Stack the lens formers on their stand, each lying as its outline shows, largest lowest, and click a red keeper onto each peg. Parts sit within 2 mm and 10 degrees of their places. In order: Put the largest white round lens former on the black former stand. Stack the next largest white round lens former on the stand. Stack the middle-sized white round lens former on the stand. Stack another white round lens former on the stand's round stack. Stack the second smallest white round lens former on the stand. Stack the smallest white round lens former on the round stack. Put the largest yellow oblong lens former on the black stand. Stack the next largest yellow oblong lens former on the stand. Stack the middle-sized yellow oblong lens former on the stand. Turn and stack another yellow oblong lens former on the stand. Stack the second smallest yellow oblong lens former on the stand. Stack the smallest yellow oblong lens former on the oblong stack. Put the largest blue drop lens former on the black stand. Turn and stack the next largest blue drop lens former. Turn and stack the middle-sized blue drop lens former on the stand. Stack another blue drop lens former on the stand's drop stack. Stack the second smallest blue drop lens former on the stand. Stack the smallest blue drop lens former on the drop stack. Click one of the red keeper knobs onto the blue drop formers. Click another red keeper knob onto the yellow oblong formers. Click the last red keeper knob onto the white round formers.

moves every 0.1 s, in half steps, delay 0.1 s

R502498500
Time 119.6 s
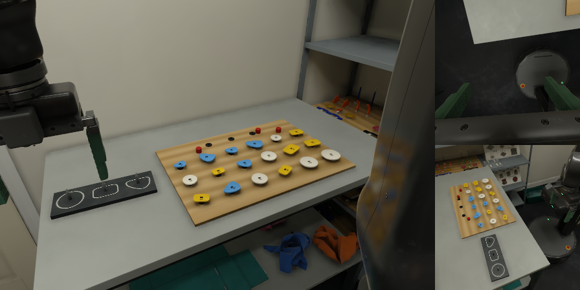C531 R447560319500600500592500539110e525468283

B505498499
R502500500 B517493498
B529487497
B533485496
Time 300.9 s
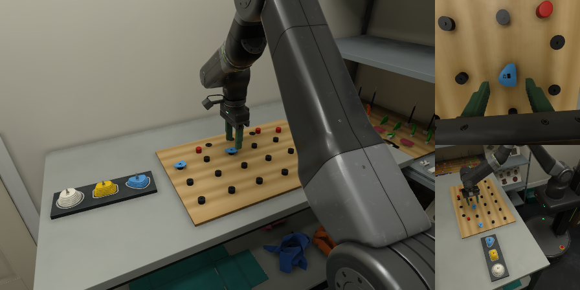C531 R512618442500600500457500590054e522503369

hold
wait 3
R498498498
hold
hold
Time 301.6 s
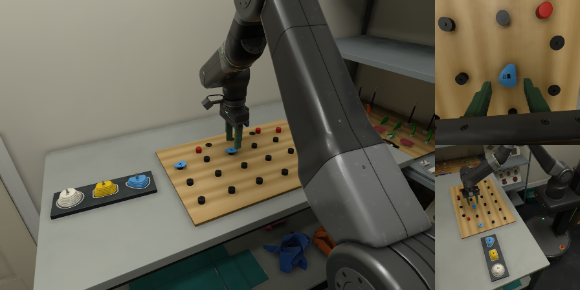C531 R511618442500600500457500590048e522503369

hold
R500512498
R500524496
R500526496500500498500
R500518498
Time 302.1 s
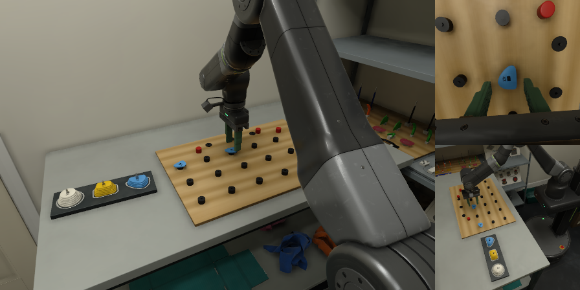C531 R511622442500600500457500590048e521505371

R500512498
R500508498
hold
hold
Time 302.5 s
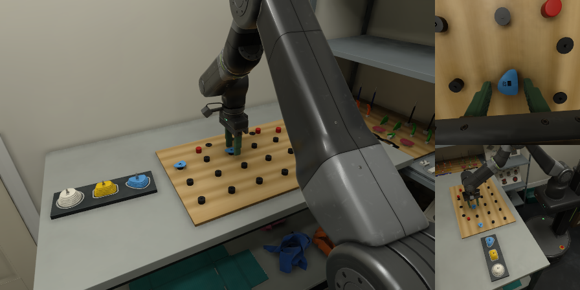C531 R511624442500600500457500590048e521506371

R500498498500500500479
hold
hold
hold
hold
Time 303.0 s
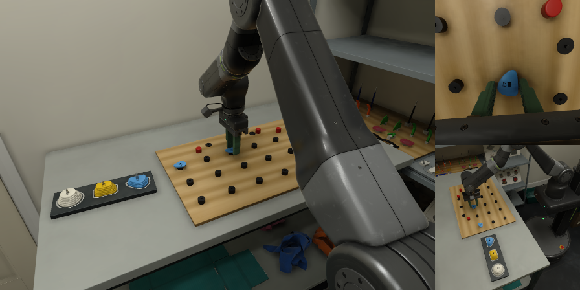C531 R511624442500600500457500590031e521506371

hold
hold
R500488498500500500495
R500476498
R496462496
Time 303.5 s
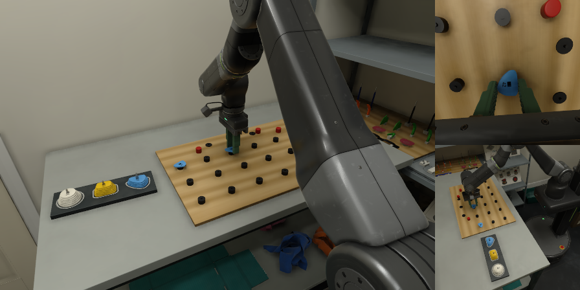C531 R511623442501600500457500590031e521506371

R492452494
R485464489
R479482489
R484494491
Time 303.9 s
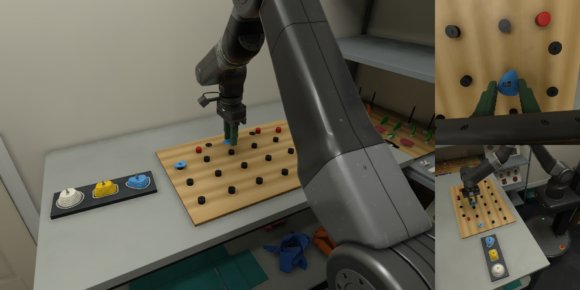C531 R509615441500600500457500590031e521501367

hold
hold
hold
hold
R483494489
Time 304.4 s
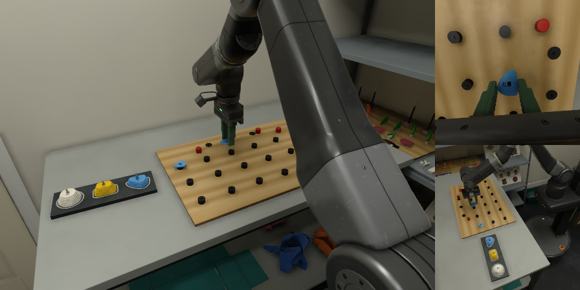C531 R507615440501600500457500590031e520501367

R463490476
R442490465502502500500
R426492456
R415494451500502502500
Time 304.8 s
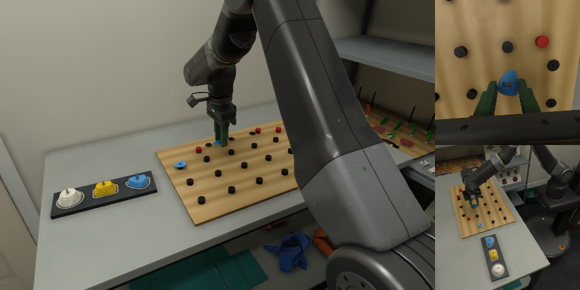C531 R497613435501600501458500591031e514499361

R413498447
R411498447500502500500
R411498447500504500500
R413498447
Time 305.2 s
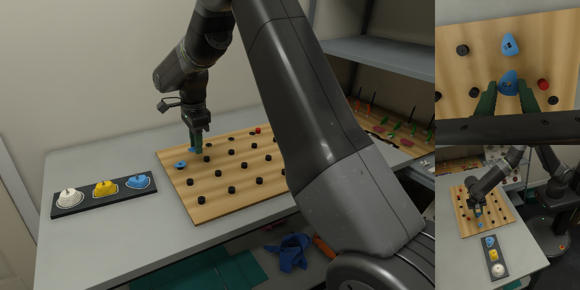C531 R478613424501600501459500591031e505498354

R413498447498502502500
R411498449500504502500
R413500449
R419504451
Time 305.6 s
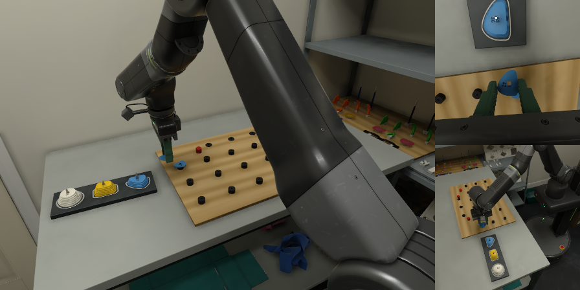C531 R460613414500600500462500592031e498499349

R428508458
R450514469
R471516480
R488508491
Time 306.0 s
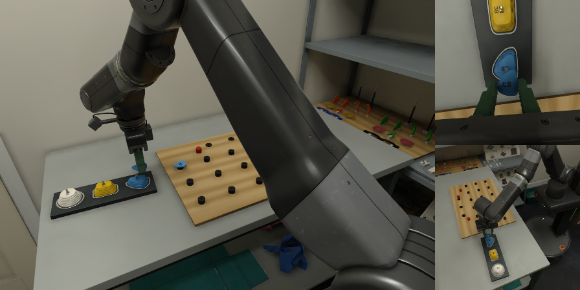C531 R444615405500600501462499592031e489502345

hold
R502498498
hold
hold
R502498500500502500500
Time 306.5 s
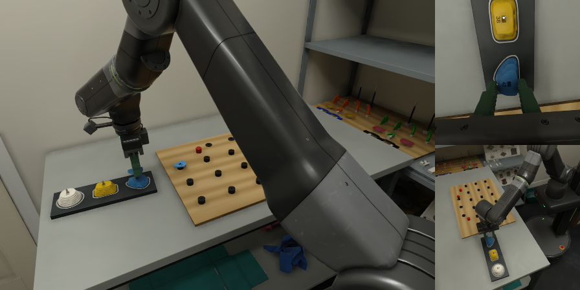C531 R442617404500600501462499592031e488503345

R502502500
R504510498
R504514498498500500500
R502516498
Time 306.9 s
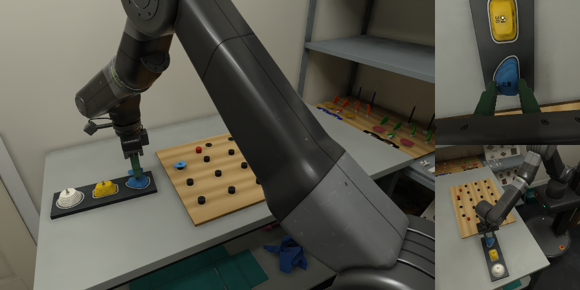C531 R442618404500600500463500593031e488503345

R502516500
R502516498
R502512498
R502508498
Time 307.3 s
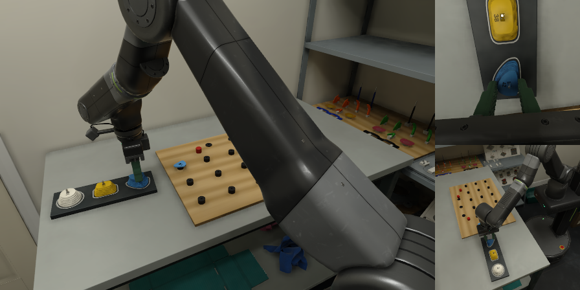C531 R442622404500600499463501593031e487505346

R502504500500500500515
R502500500500500500513
hold
hold
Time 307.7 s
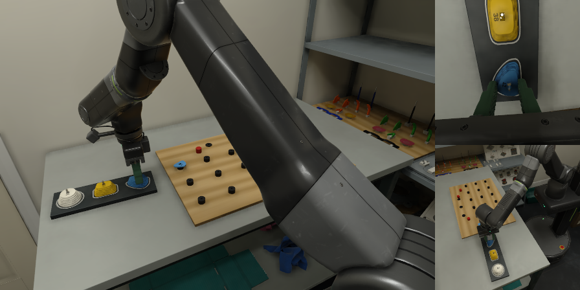C531 R442623404500600500463501593037e486506347

hold
hold
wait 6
R504498498
hold
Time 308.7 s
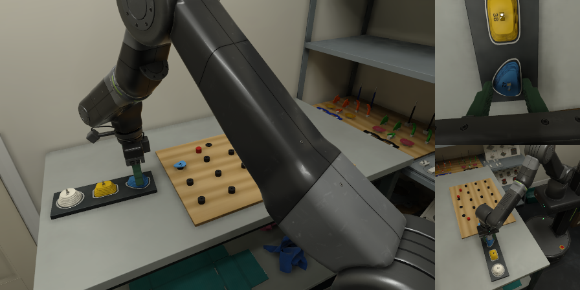C531 R442623404500600499463501593044e486506347

R504498500
hold
hold
R504482500
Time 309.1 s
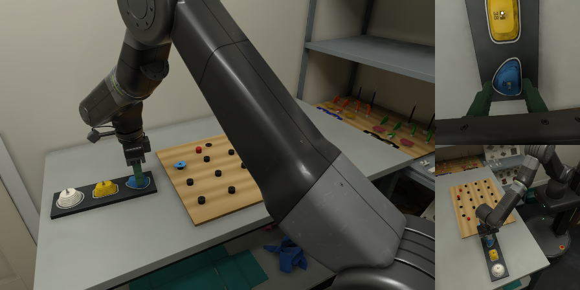C531 R443623404500600499463501593044e486506347

R508464502502498500500
R527456516502488500500
R546462529500480500504
R556478537500474502500
